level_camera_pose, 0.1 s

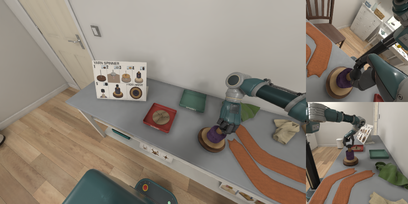R 354 459 245, 4 100 -1, -28 0 -96, 32, tips 15 22 125, 24 69 126, 7 70 126, -10 41 66, -21 39 60. Base. Camera 633, 0 75 67, 100 0 0
R588615311504600499472500404032t500500500i500500500m500500500r500500500l500500500 B500500500

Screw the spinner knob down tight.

R589615311504600498466500406018t500505499i499498499m500498499r500499500l501500500
